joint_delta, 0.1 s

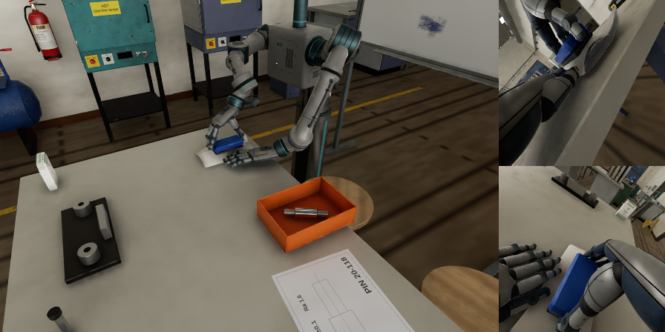R joints 89 -20 88 44 32 83 -122, 619 235 923, 3 16 -99, 99 -14 1, 93, tips 16 -17 120, 22 109 117, 5 107 121, -13 107 119, -28 98 100. L joints 131 42 -7 94 91 -41 -144, 587 335 834, 36 -12 -93, -71 61 -36, 24, tips 48 -105 74, 27 -140 91, 4 -150 97, -18 -141 93, -39 -120 81. Torso joints 775. Camera 1102 1032 1492, -48 -65 -59, -80 60 -2

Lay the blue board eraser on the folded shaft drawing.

R494500497498499494504500t499511502i497484505m500495501r503497501l500501500 L495495500499500506496499t502501501i501506506m500500500r501499500l500501501
